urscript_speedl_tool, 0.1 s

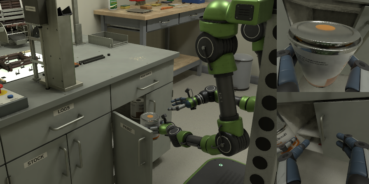R 194 765 1665, -89 34 30, 32 0 95, 71, tips 0 -45 145, 12 44 147, -12 44 147. L 54 813 1514, -78 17 61, 61 0 79, 96, tips 0 57 146, 12 -55 147, -12 -56 147. Camera 1310, 0 38 93, 100 0 0

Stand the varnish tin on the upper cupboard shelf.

speedl(in_tool([-0.027, -0.007, 0.004, 0.00, 0.00, 0.00]), a=5) # right
rq_move(111) # right
set_thumb([0.000, 0.000, 0.000]) # right
set_index([0.000, 0.000, 0.000]) # right
set_middle([0.000, 0.000, 0.000]) # right
speedl(in_tool([-0.025, 0.001, 0.005, 0.00, 0.00, 0.00]), a=5) # left
rq_move(92) # left
set_thumb([0.000, 0.000, 0.000]) # left
set_index([0.000, 0.000, 0.000]) # left
set_middle([0.000, 0.000, 0.000]) # left
